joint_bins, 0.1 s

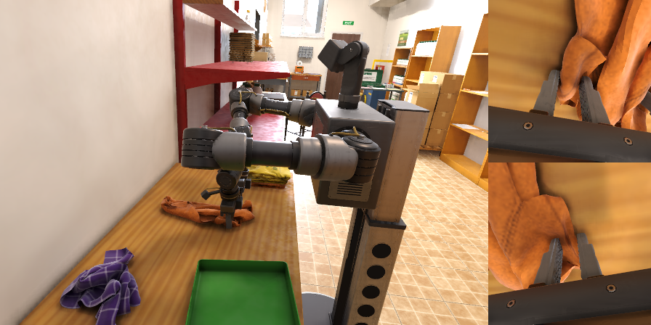R joints 96 14 -117 121 -57 -8 12, 401 -81 815, 0 14 -99, 0 -99 -14, 21. L joints 94 14 -113 117 -58 -7 10, 414 60 818, 0 -18 -98, 0 -98 18, 27. Torso joints 684. Base. Camera 270 978 1414, 10 -93 -36, -99 -12 4

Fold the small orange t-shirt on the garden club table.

128 128 128 128 128 128 128 32 128 128 128 128 128 128 128 39 128 128 128 128
